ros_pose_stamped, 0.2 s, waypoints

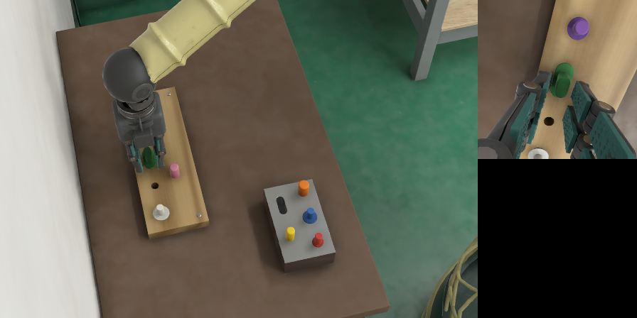R 916 11 879, 0 0 -100, -94 -35 0, 26. Camera 632 761 2097, 8 -53 -85, -99 -13 -2
pose: {position: {x: 0.9158, y: 0.0109, z: 0.8785}, orientation: {x: -0.821, y: 0.571, z: 0.002, w: 0.000}}
gripper: {position: 0.0259}

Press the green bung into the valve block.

pose: {position: {x: 0.9141, y: 0.0117, z: 0.8702}, orientation: {x: -0.821, y: 0.571, z: 0.001, w: 0.000}}
gripper: {position: 0.0229}
